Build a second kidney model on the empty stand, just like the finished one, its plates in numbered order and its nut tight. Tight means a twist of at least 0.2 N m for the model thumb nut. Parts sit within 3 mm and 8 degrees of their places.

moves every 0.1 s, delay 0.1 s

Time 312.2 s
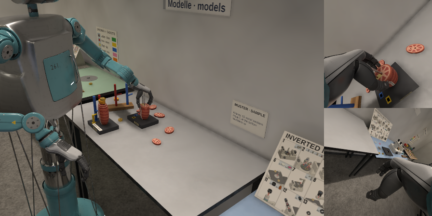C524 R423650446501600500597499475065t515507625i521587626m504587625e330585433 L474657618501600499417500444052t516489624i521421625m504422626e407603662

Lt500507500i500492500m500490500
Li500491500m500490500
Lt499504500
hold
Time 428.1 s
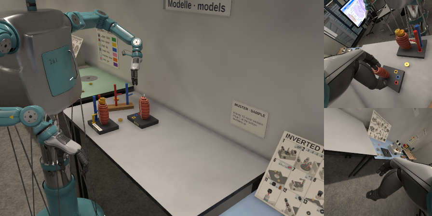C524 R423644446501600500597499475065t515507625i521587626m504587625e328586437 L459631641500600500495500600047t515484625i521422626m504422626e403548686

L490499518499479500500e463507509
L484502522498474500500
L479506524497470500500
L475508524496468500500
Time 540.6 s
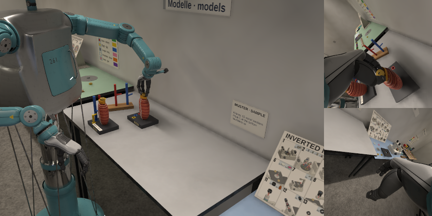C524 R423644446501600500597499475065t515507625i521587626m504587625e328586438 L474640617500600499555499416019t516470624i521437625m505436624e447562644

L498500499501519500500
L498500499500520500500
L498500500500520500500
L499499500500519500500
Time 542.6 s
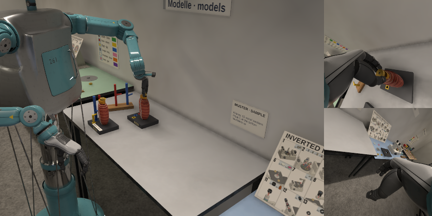C524 R423644446501600500597499475065t515507625i521587626m504587625e328586438 L474640617500600500489500401026t516473625i521433625m505432625e445558649

hold
hold
Lm499500501
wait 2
L499498500500499500500
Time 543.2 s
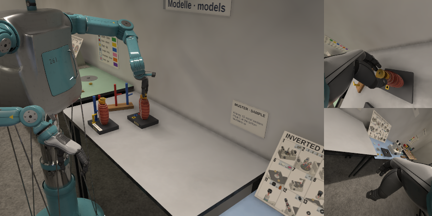C524 R423644446501600500597499475065t515507625i521587626m504587625e328586438 L474640617500600500489500401038t516479625i521427625m504427626e445558649

L498496500500496500500
L499497500500490500500
L500499500500485500500
L500500500501478500500
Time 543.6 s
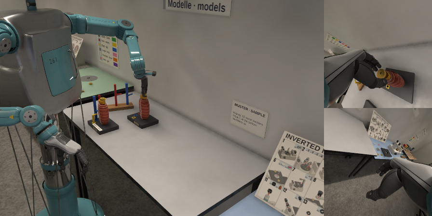C524 R423644446501600500597499475065t515507625i521587626m504587625e328586438 L473639617500600500499500400038t516480625i521427625m504427626e446558648

L501500499500470500500
L501500500500463500500
L500500500500458500500
L500500500500456500500
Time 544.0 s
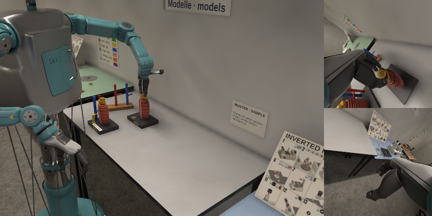C524 R423644446501600500597499475065t515507625i521587626m504587625e328586438 L474639617500600500545500410038t516480625i521427625m504427626e447562644

L499501500500455500500
L500500500500455500500
L500500500500456500500e497502504
L500500500500456500500
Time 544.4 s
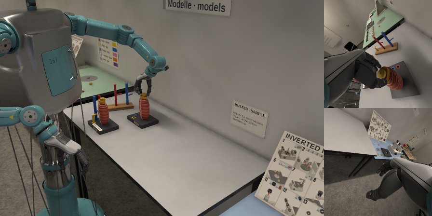C524 R423644446501600500597499475065t515507625i521587626m504587625e328585438 L473639616500600500590500457038t516480625i521427625m504427626e446564644

L500500500500455500500
L500500501499455500500
L500500501499456500500
L500500501500456500500
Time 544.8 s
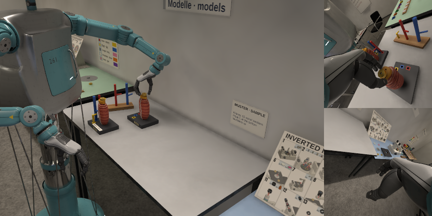C524 R423644446501600500597499475065t515507625i521587626m504587625e328585438 L473639616500600500598500522038t516480625i521427625m504427626e442565651

L500500500500455500500
L500500500500455499500
L500500501499455499500
L499500501499456500500
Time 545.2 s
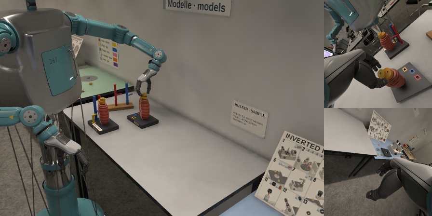C524 R423644446501600500597499475065t515507625i521587626m504587625e328585438 L474639616500600501563499577038t516480625i521427625m504427626e433564664

L499500500499456500500
L500500499500455499500
L499500500500456499500
L498500500499461500500
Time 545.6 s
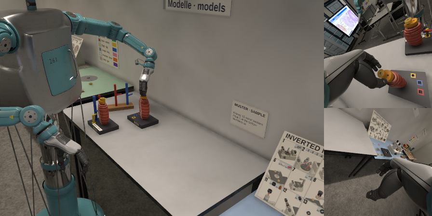C524 R423644446501600500597499475065t515507625i521587626m504587625e328585438 L474639617500600501502499600038t516480625i521427625m504427626e422560675

L499500500499466500500
L499501499500473499500
L500501498500480499500
L500501498499486500500
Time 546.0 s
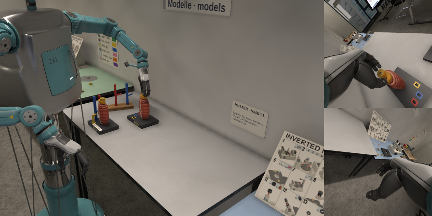C524 R423644446501600500597499475065t515507625i521587626m504587625e328585438 L474640617500600501458499591038t516480625i521427625m504427626e417557679

L499502499499491500500
L499502500500495500500
L500502500500497500500
hold
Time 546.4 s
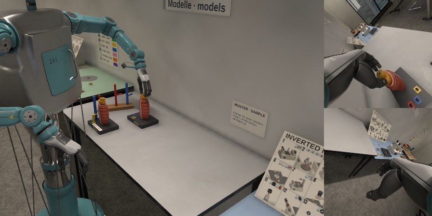C524 R423644446501600500597499475065t515507625i521587626m504587625e328585438 L474640616500600500447500585038t516480625i521427625m504427626e416557679

L500500500
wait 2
L500500500t500496500i500503500m500504500
Lt500494500i500505500m500506500
Li500505500m500506500
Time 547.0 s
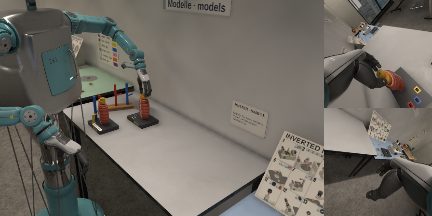C524 R423644446501600500597499475065t515507625i521587626m504587625e328585438 L474640616500600500446500584034t516478625i521428625m504429626e416557679

Lt499495500i500505500m500506500
Lt499495500i500505500m500506500
Lt500498500i500505500m500506500
Lt500500499i500505500m500506500
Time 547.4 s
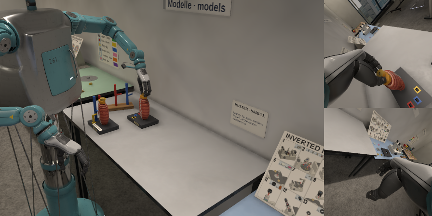C524 R423644446501600500597499475065t515507625i521587626m504587625e328585438 L474640616500600500446500584022t515473625i521435626m504437626e416557679

Li500506500m500501499
Lt500493498i500503499m500503498
Lt501483496i499507497m501505497
Lt501480495i499509497m501507498
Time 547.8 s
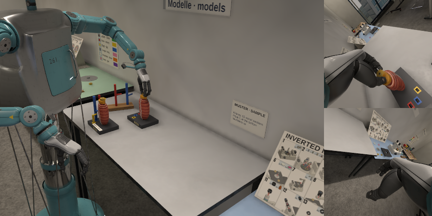C524 R423644446501600500597499475065t515507625i521587626m504587625e328585438 L474640616500600500446500584019t516472624i521438625m504438625e416557679

hold
Lt501483495i499510496m500507497
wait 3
L500500500500503500500
L500500500500505500500
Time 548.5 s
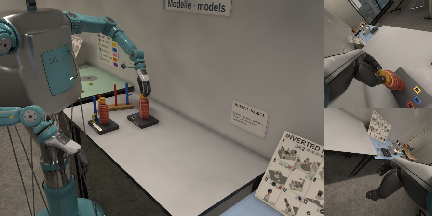C524 R423644446501600500597499475065t515507625i521587626m504587625e328585438 L473640616500600500447500585018t516471624i521438625m504438625e416557679

L500499500500508500500
L500499500500511500500
L500500500500513500500e506499497
L500500500500514500500
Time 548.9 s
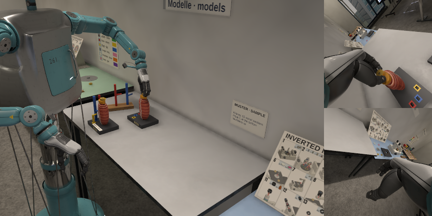C524 R423644446501600500597499475065t515507625i521587626m504587625e328586438 L473640616500600500458500591018t516471624i521438625m504438625e418557678

L500499500500514500500t499483495i500510497
L500499500500515500500
L500500500500515500500
L500500500500515500500
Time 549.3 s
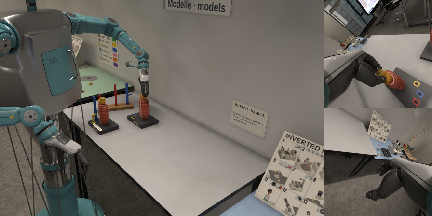C524 R423643446501600500597499475065t515507625i521587626m504587625e328586437 L473640616500600500479500598018t516471624i521438625m504438625e420559677

L500500500500515500500
L500500500500515500500
L500500500500515500500
L500500500500515500500t499482495
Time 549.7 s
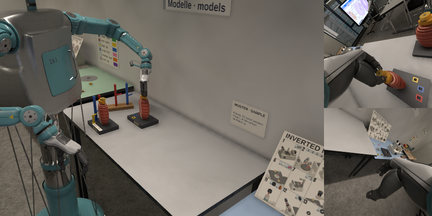C524 R423644446501600500597499475065t515507625i521587626m504587625e328586437 L473640616501600500501500600018t516471624i521438625m504438625e423561674

L500500500500515500500t499483495
L500499500501515500500t499482495
L500500500501514500500t499483495
L500500500500514500500t500482495
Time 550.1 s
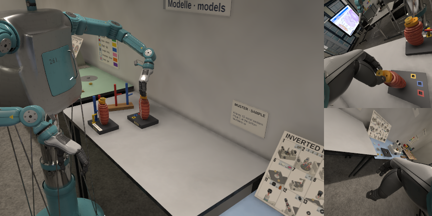C524 R423644446501600500597499475065t515507625i521587626m504587625e328586437 L473640617501600500523500597018t515471624i521438625m504438625e427562671

L500500500500515500500t500483495
L501500500500515500500t500481494i499510497m501508497
L501500499500515500500t500483495i500509497m501507497
L501500500500514500500t500482495i500510497
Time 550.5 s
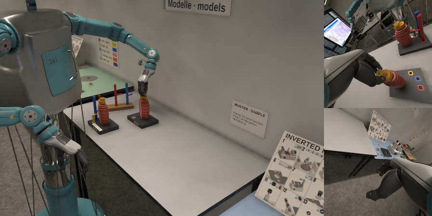C524 R423644446501600500597499475065t515507625i521587626m504587625e328586437 L473640617501600500543500590018t515471624i521438625m504438625e431564667

L501500500501513500500t500480494i499511496m500508497
L500500500501511500500t500478492i499513495m500509496
L500500500500508500500t500477492m500510496
L501500499500505500500
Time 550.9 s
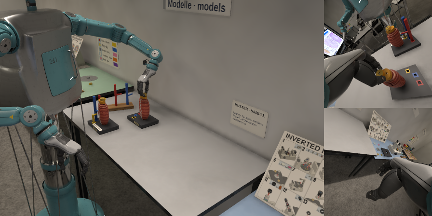C524 R423644446501600500597499475065t515507625i521587626m504587625e328586437 L473640617501600500558500581017t515470624i522438625m504438625e433564664

Lt499484495i499509497m501508497
Lt499483495
L500500499500500500500t500480494i499511497
Lt500478493i499512496m501509497
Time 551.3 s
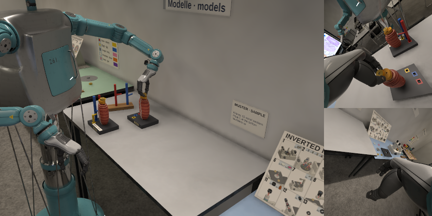C524 R423644446501600500597499475065t515507625i521587626m504587625e328586437 L473640617500600500561500579018t515471624i522438625m504438625e434565663

Lt500476492i499513496
L501500500500502500500
L501500500500505500500m500510496
L501500500500509500500
